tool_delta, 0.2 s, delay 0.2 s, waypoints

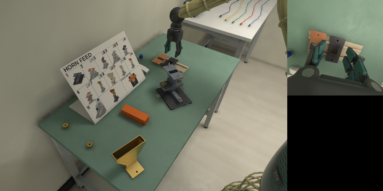R 192 694 1096, 0 100 0, 78 0 -62, 62. Base. Camera 781, 1 70 71, 100 -1 0

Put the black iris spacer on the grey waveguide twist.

R538502519500499497501 B500500500
